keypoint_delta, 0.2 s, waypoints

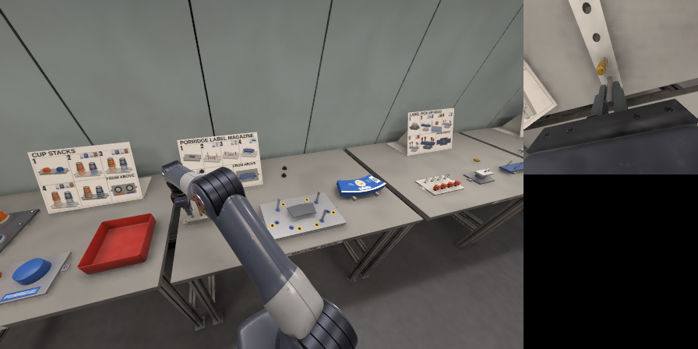R -324 620 507, 0 100 0, 24 0 -97, 11. Base. Head -14 39. Camera 1553, 0 63 78, 100 0 0

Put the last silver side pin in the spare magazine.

R500494501502500489497500510 B500500500
